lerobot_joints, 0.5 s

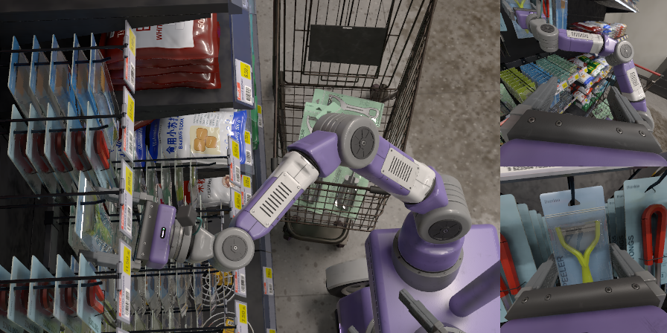R joints 2 39 49 77 29 -59 98, 679 -66 1387, 94 -16 29, -17 -99 1, 92. L joints -24 -45 -4 127 34 50 122, 233 89 1316, 51 -82 -26, -85 -52 -3, 94. Torso joints 183. Camera 448 274 2379, -2 -39 -92, -100 5 0
{"right_j1.pos": 2.0, "right_j2.pos": 39.2, "right_j3.pos": 49.0, "right_j4.pos": 76.9, "right_j5.pos": 28.6, "right_j6.pos": -58.7, "right_j7.pos": 97.7, "right_grip.pos": 98, "left_j1.pos": -24.3, "left_j2.pos": -44.9, "left_j3.pos": -4.5, "left_j4.pos": 127.5, "left_j5.pos": 33.7, "left_j6.pos": 49.6, "left_j7.pos": 121.8, "left_grip.pos": 100, "t1.pos": 182.6}

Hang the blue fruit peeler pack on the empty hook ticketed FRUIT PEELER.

{"right_j1.pos": 1.2, "right_j2.pos": 39.4, "right_j3.pos": 48.7, "right_j4.pos": 76.5, "right_j5.pos": 29.0, "right_j6.pos": -60.2, "right_j7.pos": 97.1, "right_grip.pos": 99, "left_j1.pos": -24.3, "left_j2.pos": -44.9, "left_j3.pos": -4.5, "left_j4.pos": 127.5, "left_j5.pos": 33.7, "left_j6.pos": 49.6, "left_j7.pos": 121.8, "left_grip.pos": 100, "t1.pos": 182.5}
